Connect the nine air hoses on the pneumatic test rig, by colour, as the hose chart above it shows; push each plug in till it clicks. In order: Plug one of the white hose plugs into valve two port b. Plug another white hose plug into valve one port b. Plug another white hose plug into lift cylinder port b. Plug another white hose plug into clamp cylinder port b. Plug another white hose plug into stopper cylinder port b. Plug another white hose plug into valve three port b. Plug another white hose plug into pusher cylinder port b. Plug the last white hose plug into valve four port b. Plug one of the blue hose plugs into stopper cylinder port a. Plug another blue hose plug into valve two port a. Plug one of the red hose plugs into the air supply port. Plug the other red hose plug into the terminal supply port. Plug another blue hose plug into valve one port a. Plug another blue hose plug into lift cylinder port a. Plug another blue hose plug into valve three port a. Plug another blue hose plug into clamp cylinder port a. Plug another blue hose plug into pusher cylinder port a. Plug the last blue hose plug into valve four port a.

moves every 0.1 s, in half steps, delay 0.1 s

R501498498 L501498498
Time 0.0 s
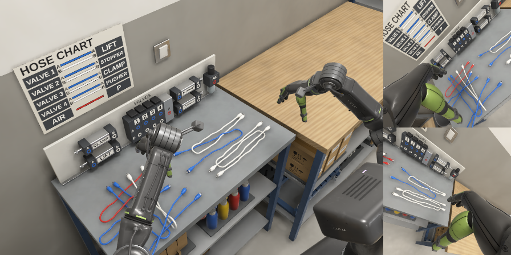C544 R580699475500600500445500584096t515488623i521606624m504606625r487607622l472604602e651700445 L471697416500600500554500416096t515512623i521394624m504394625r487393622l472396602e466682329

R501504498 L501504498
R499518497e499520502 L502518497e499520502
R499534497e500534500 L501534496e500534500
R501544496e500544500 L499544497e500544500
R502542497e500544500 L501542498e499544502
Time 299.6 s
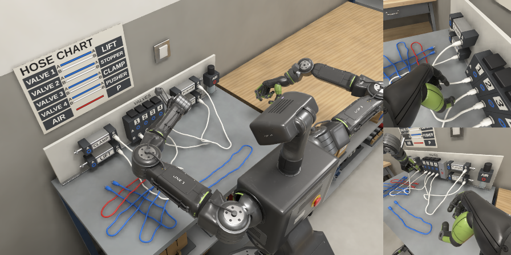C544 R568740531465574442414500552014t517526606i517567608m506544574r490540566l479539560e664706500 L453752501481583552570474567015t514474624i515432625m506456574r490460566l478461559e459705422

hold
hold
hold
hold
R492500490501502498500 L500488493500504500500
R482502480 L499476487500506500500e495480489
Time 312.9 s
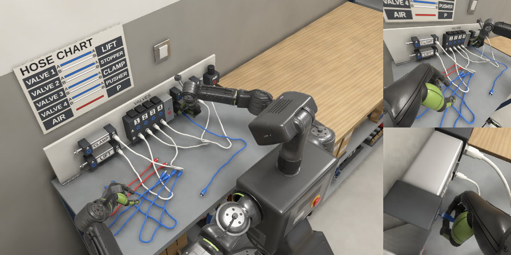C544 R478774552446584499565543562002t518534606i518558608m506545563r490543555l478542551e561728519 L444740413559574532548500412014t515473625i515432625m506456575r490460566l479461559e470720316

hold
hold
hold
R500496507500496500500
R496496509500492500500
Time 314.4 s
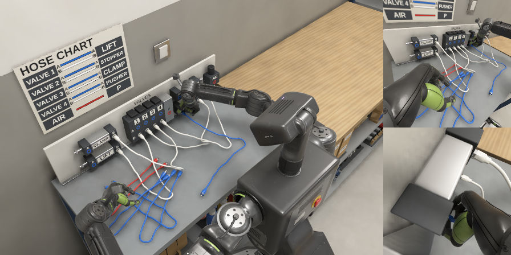C544 R476774554445584498563543565002t515534606i518558608m506545563r490543555l478542551e560728518 L445740413559574532548500412014t515473625i515432625m506456575r490460566l479461559e470719316

R509500497509506508500
R511500495507506507500
R509500497505504506500t503515492i503485491
Rt502513493i503487492
Rt502515491i503486490
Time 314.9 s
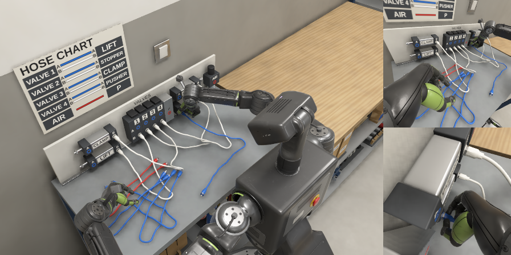C544 R477774554441580505563542565002t517534606i518558608m506545563r490543555l478542551e564731520 L444740413559574532548500412014t515473625i515432625m506456575r490460566l479461559e471720316

Rt502517490i503484489
Rt502513493i503488492
Rt500504498i500495498
R504496501t500499500i499501500
Rt499496501i497503499
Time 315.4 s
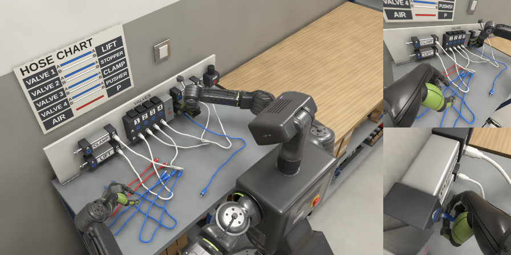C544 R477774554441580505563543565003t517533607i519558609m506545563r490543555l478542551e564730520 L444740413559574532548500412014t515473625i515432625m506456575r490460566l479461559e471720316

Rt500494501i499505499
Rt500492499i498510499m500499505r500498504l500498504
Rt500494499i499508499m500498507r500499503l500499503
Rt500498499i499505500m500498508r500498507l501498506
Rt501501500i500501500m500500506r500499503l500500503
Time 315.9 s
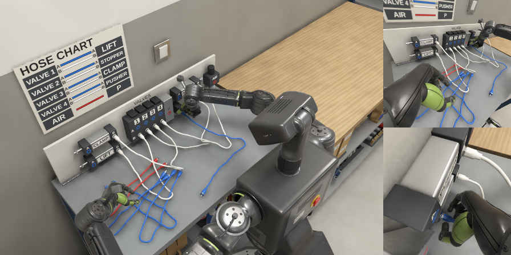C544 R477774554441580505563542565016t516525606i517568607m506543569r490542559l478541554e565731520 L444740413559574532548500412014t515473625i515432625m506456575r490460566l479461559e470720316

Rm500501504r500497504l500500503
Ri500499500m500501503r500499503l500500502
R507494497r500499503
R512486493
R521472488500498500500r500500502l501500501
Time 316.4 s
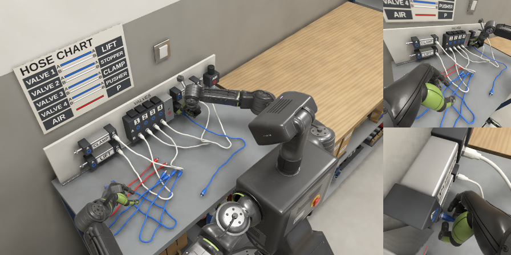C544 R478773553441580505563542565014t517526606i517568608m506544574r490539564l478540558e565730521 L444740413559574532548500412014t515473625i515432625m506456575r490460566l479461559e471720316

R528458480
R530442474500494500500r500501501
R528428466501486498500l500499501e528470516
R526422452505476496500e526464515
R523426438506466495500e525468513
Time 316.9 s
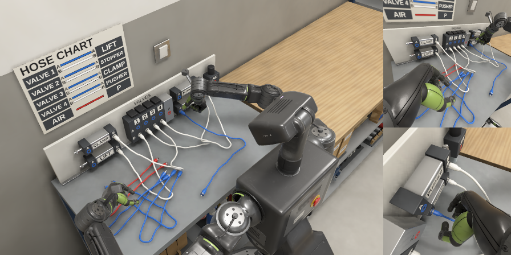C544 R485757545441581500556540572014t517527606i517567608m506544574r490540566l479539559e573724525 L444740413559574532548500412014t515473625i515432625m506456575r490460566l479461559e470720316

R522442423509456494500e526476511
R521458410511448495500e525480510
R522474401511442495500
R523486399513442495500
R525506400512442496500
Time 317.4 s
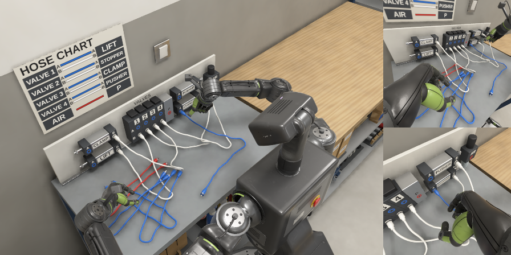C544 R491747520450585483517529594014t517526606i517567608m506544574r490540566l478539560e581720528 L444740413559574532548500412014t515473625i515432625m506456575r490460566l479461559e470720316

R523528402511444498500
R523544407512446501500
R521552410512448501500e518526502
R520552407511444502500e514526500
R518548403512442503500e507524500
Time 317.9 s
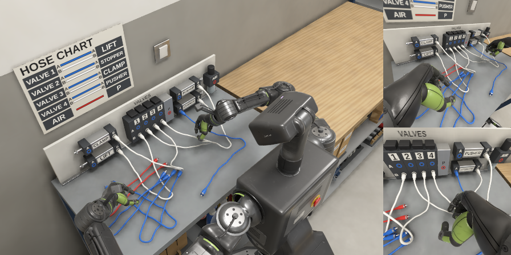C544 R497759493462588470467517593014t517526606i517567608m506544574r490540566l478539560e585727528 L444740413559574532547500412014t515473625i515432625m506456575r490460566l479461559e470719316

R515542401513438506500
R513534400513434509500
R516534399510436510500
R520532404509444508500
R524530415507456507500e485522490
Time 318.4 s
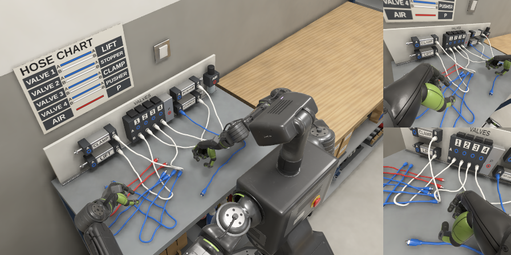C544 R502770465476589462420504560014t517526606i517567608m506544574r490540566l478539560e584734527 L444740413559574532548500412014t515473625i515432625m506456575r490460566l479461559e470720316

R526528430505470506500e485522490
R523520453502482504500e490516493
R515512474499490502500e496512495
R507504490
hold
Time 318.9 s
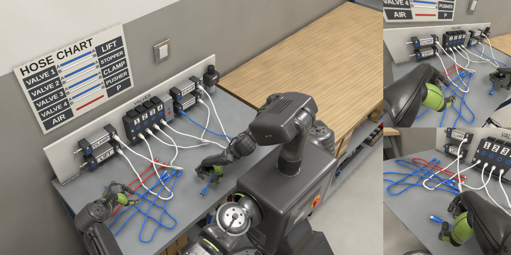C544 R506775454480590461411500546014t517526606i517567608m506544574r490540566l478539560e582738525 L445740413559574532548500412014t515473625i515432625m506456575r490460566l479461559e470720316

hold
R498506496
R492518490502502501500
R486532481
R484540477501504498500
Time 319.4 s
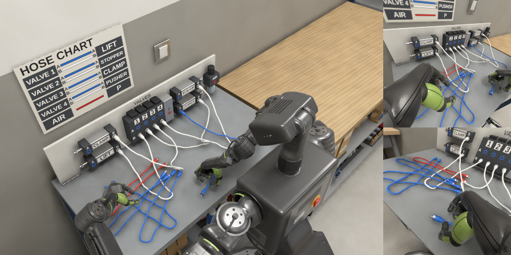C544 R505779452479590461411499546014t517526606i517567608m506544574r490540566l478539560e579742523 L445740413559574532548500412014t515473625i515432625m506456575r490460566l479461559e470720316

R488538482
R494530491
R499520497
R503512499
hold
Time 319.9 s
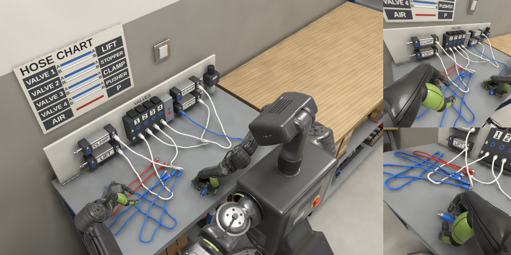C544 R502787449479590462412500548014t518526606i517567608m506544574r490540566l478539560e577748520 L445740413559574532548500412014t515473625i515432625m506456575r490460566l479461559e470720316

hold
Rt500505500i501495500
hold
hold
Rt499500500i500495500
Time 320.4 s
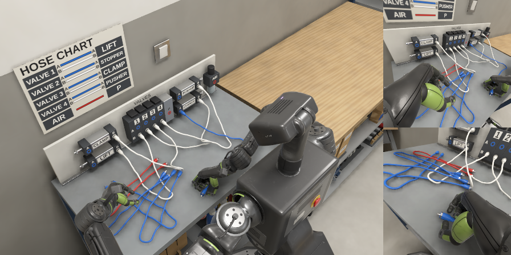C544 R502787449479590462412500548008t518530606i518563608m506544574r490540566l478539560e577748520 L445740413559574532548500412014t515473625i515432625m506456575r490460566l479461559e470720316

Rt499497500i500495500
hold
Ri500495500
Ri501495501
hold
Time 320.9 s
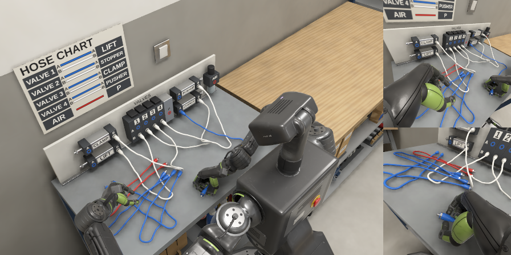C544 R502787449479590462412500548007t518528606i519556608m506544574r490540566l478539560e577748520 L444740413559574532548500412014t515473625i515432625m506456575r490460566l479461559e470720316

R503494499i500500499e496492502
R503484499t501507498i501495496m500500499r500500499l501500499e492488502
R503470499t501514495i502490492m500500497r500500497l501500497e489482505
R503460499t501511496i501492495e488476507
R503464499t500507498i501493497m500500497r500500497
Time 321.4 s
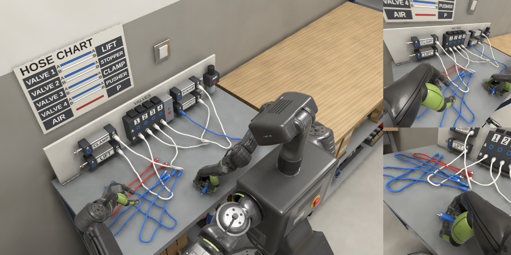C544 R502781449479590462412500548003t518532606i519556607m507544572r490540564l479539557e575744521 L444740413559574532548500412014t515473625i515432625m506456575r490460566l479461559e470720316

R502476501m500500497r500500497l501500497
Rt500505497i502491495m500500497
R503494499m500500497r500500497
Rt500504497m500500497r500500497l500500498
hold
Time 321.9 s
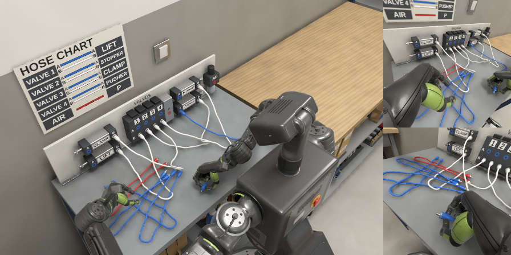C544 R503778449479590462412500548002t518533606i519557608m507544567r490540560l479539554e574742521 L444740413559574532548500412014t515473625i515432625m506456575r490460566l479461559e470719316

R502498501m500500497r500501498l500501498
R497496505499504502500
R489492512499512502500
R477484523500526500500m500501498r499501499l500501499
R465474534500538500500
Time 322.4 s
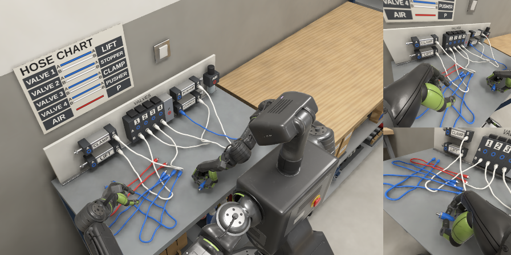C544 R499777452475590464418500557002t518533606i519557608m507544564r490541558l479540552e572743520 L445740413559574532548500412014t515473625i515432625m506456575r490460566l479461559e470719316

R452466542499548502500e450490480
R446464548499556502500t500505496i501489494r500501499l500501499e442486475
R446464550499558502500e442486472
R448462554501558503500t501507496i503487493r500501499e444486469
R452466557500554500500t501508495i503486492r500501499e449470475
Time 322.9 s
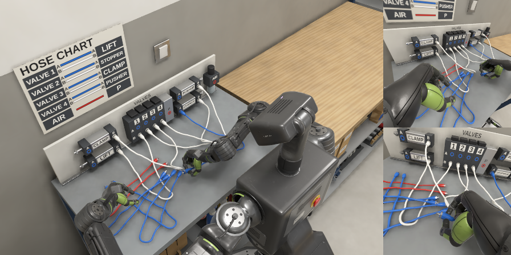C544 R484767465459589480456500590003t518533606i518557608m507545563r490542556l478542551e558739514 L444740413559574532548500412014t515473625i515432625m506456575r490460566l479461559e470720316

R452468559500552500500t501510494i504484490e452436484
R451468561502552501500t500506496i503488493r500501499e454428483
R451466564502552501500t500505496i502489494e457432478
R453462562497550501500t500507496i503488493e462448474
R457458560493548503500t500509494i503486491e464454471
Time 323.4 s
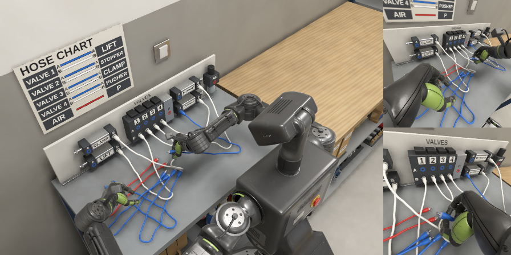C544 R469759483454589500503501600003t518533606i518557609m507545563r490543555l478542551e547723508 L444740413559574532548500412014t515473625i515432625m506456575r490460566l479461559e470720316

R460446558482546505500t500510494i503484490e474452477
R463434557470544511500t501512493i504483489e481464482
R465440558458546519500t501514491i504482487e489482488 Le501498498
R465462561450548524500e496488495 Le500502500
R465500561449548528500e502502501
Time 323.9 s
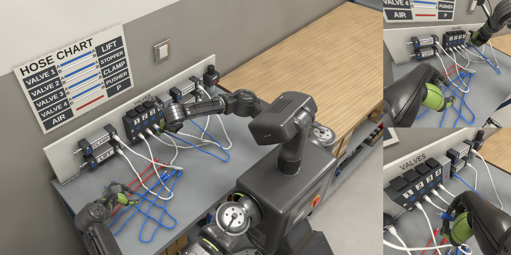C544 R457745499444583495543535583002t518533606i518556608m507545563r490543555l478542551e543715504 L444740413559574532548500412014t515473625i515432625m506456575r490460566l479461559e470719316

R467534555454544532500i504483489e507530507
R469560549465536527500e505546503
R472566541474526521500
R476552532485514514500
R482534526495506507500e490506490
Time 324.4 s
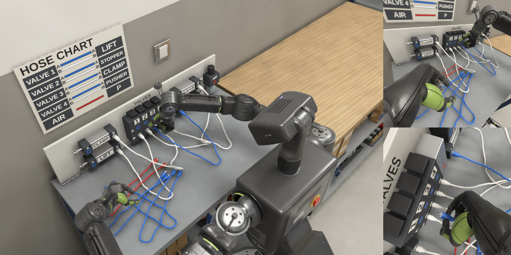C544 R447758511426567491553567552002t518533606i518556608m507545563r490543555l478542551e544724505 L444740413559574532548500412014t515473625i515432625m506456575r490460566l479461559e470719316

R488514518e490490490
R493506510e493488493
R499500504500500500500t500512493i503484490e496492495
Rt500507495i503488493m500501499e498498496
Rt499504497i502490495
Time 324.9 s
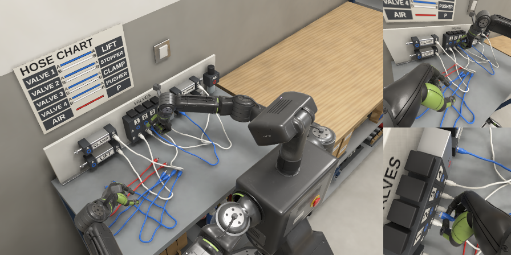C544 R445760514425566491553567552003t518533606i518557608m507545563r490543555l478542551e542722504 L444740413559574532548500412014t515473625i515432625m506456575r490460566l479461559e470719316

R503500499
Ri502490494
hold
hold
hold
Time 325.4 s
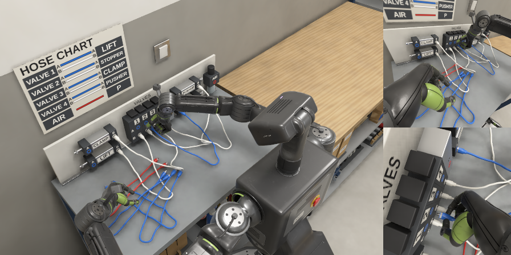C544 R445761514425566491553567552003t517533606i518557609m507546562r490543555l478542551e542722503 L444740413559574532548500412014t515473625i515432625m506456575r490460566l479461559e470719316

hold
hold
hold
hold
hold
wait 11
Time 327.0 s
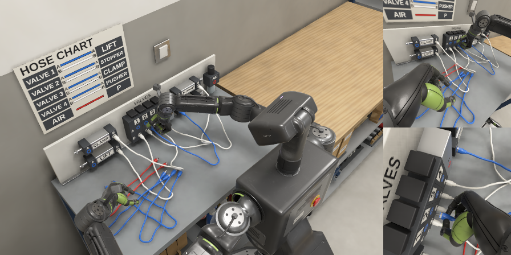C544 R445761514425566491553567552003t517533606i518557609m507546562r490543555l478542551e542722503 L444740413559574532548500412014t515473625i515432625m506456575r490460566l479461559e470719316

hold
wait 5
R499502502497500498500
R497504505493500495500
R495504507493498493500e478482475
R495504507493498493500e478480473
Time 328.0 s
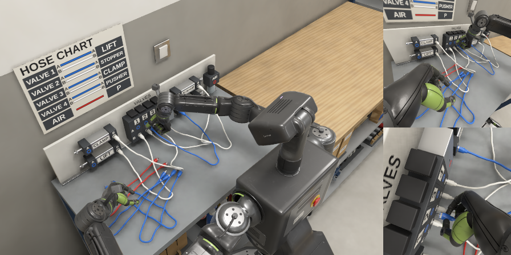C544 R444762515427568489555567550003t517533606i518557609m507546562r490543555l478542551e540721500 L444740413559574532548500412014t515473625i515432625m506456575r490460566l479461559e470719316

R495500507e481482478
R495498507
R500494507
R502494504
R502492504t502505496i503488493m500499501
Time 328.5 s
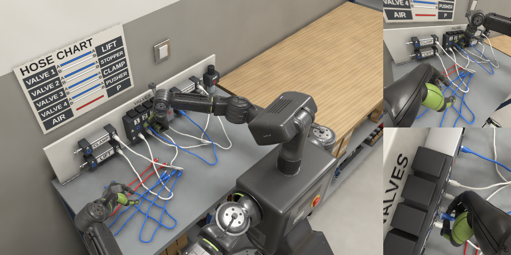C544 R443762516429569487556567549003t516533606i518557609m507546562r490543555l478542551e537718497 L445740413559574532548500412014t515473625i515432625m506456575r490460566l479461559e470719316

R502492504t502507495i503486491
R502492504t502509494i501484490
R502492504t503514492i498482489
R504494505t504515491i502480488
R504494505t504516490i502480487
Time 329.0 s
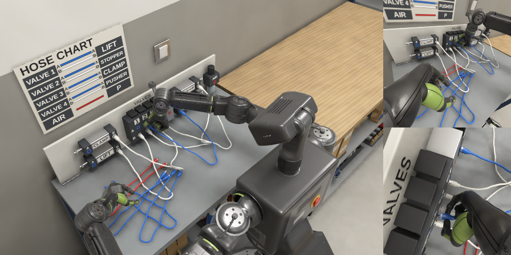C544 R442761517429569487556567549002t515533607i520557609m507545563r490543555l478542551e537717497 L444740413559574532548500412014t515473625i515432625m506456575r490460566l479461559e470719316

R504492505
R504492505500502500500i504480487
R503494507
R503498507
hold
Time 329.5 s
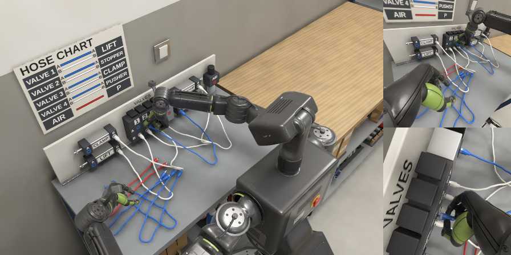C544 R442760517429569487557567548002t515533607i519557609m507545563r490543555l478542551e537717496 L445740413559574532548500412014t515473625i515432625m506456575r490460566l479461559e470719316

hold
hold
hold
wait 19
R504498501
R508498498e505496511
